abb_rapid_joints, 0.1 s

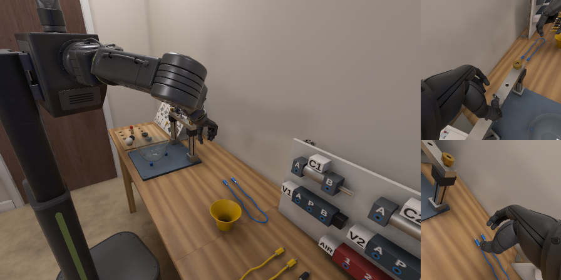R joints 94 85 -124 132 31 -49 71, 410 -309 214, 0 0 -100, 100 2 0, 35, tips 13 16 104, 20 63 105, 5 63 105, -8 34 55, -18 33 50. L joints 88 28 -104 91 94 -39 23, 518 -18 254, -29 -17 -94, -71 69 10, 22, tips 13 -15 90, 14 -63 91, 5 -37 62, -8 -33 56, -18 -33 50. Torso joints 850. Base. Camera -139 -853 590, 65 62 -44, 69 -72 2
T_ROB_R: MoveAbsJ [94.5,85.0,-124.2,132.3,31.3,-49.0,70.7], vmax, fine, tool0;
T_ROB_R: g_MoveTo 34.6;
T_ROB_R: Set_thumb [13.1,15.5,104.1];
T_ROB_R: Set_index [19.7,62.7,105.3];
T_ROB_R: Set_middle [5.4,62.8,105.4];
T_ROB_R: Set_ring [-8.3,33.9,55.2];
T_ROB_R: Set_little [-18.1,32.7,49.6];
T_ROB_L: MoveAbsJ [87.9,27.7,-104.3,90.8,93.8,-39.2,23.2], vmax, fine, tool0;
T_ROB_L: g_MoveTo 22.5;
T_ROB_L: Set_thumb [13.2,-14.9,90.3];
T_ROB_L: Set_index [13.5,-63.4,91.1];
T_ROB_L: Set_middle [5.3,-36.6,61.9];
T_ROB_L: Set_ring [-7.9,-33.3,55.5];
T_ROB_L: Set_little [-17.8,-32.8,50.1];
Set_torso [850.1];
Set_base [0.0,0.0,0.0];

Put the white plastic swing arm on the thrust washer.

T_ROB_R: MoveAbsJ [94.9,85.2,-124.0,132.5,32.0,-49.3,70.1], vmax, fine, tool0;
T_ROB_R: g_MoveTo 34.9;
T_ROB_R: Set_thumb [12.9,15.6,104.1];
T_ROB_R: Set_middle [5.8,62.5,105.3];
T_ROB_R: Set_ring [-8.4,33.7,54.5];
T_ROB_R: Set_little [-17.5,32.5,49.4];
T_ROB_L: MoveAbsJ [92.0,28.3,-103.8,92.5,97.2,-41.6,23.5], vmax, fine, tool0;
T_ROB_L: Set_thumb [13.2,-14.1,90.3];
T_ROB_L: Set_middle [5.3,-36.7,61.5];
T_ROB_L: Set_little [-17.2,-32.7,49.5];
Set_torso [847.3];
Set_base [-0.1,0.1,0.0];
